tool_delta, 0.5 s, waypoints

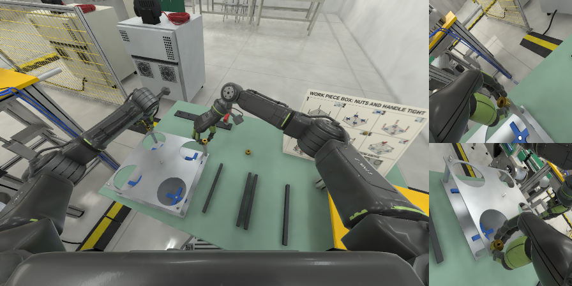R -39 471 384, -3 100 -1, -95 -3 -32, 16, tips 15 32 124, 23 63 125, 6 63 125, -10 43 56, -22 42 51. L -301 472 465, 0 100 3, 85 2 -53, 16, tips 15 -32 124, 24 -63 125, 7 -64 125, -10 -43 56, -22 -41 51. Base. Head 0 52. Camera 591, 0 79 62, 100 0 0

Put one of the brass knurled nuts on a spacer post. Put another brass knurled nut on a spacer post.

R500499510500500500485t502517494i498490497m500493497r500500500l500500500 L500500510500500500485t501483494i498509497m500508497r500500501l500500500 B500500500
